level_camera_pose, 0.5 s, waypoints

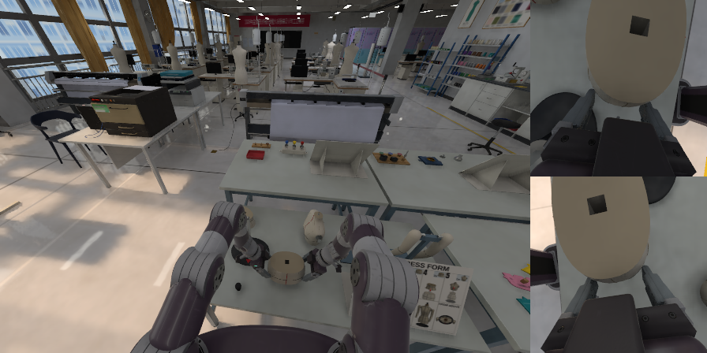R 189 877 397, -48 87 5, 10 0 99, 80. L 14 880 412, 48 88 -4, -9 0 -100, 81. Base. Camera 966, 0 62 79, 100 0 0
R547719349452587505510500599080 L504720353548588496491500400081 B500500500

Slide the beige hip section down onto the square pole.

R546717349450587505509500600080 L505718353550587495490500400090
